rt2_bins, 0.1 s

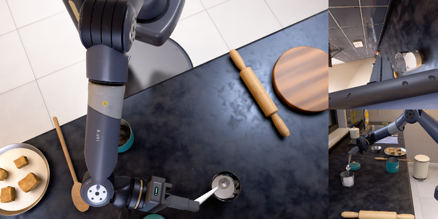R 399 -561 162, 95 14 -27, -23 -26 -94, 1. Camera 334 -581 899, -10 28 -95, 94 34 0

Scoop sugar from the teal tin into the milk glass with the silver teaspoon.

0 131 130 131 117 137 128 255
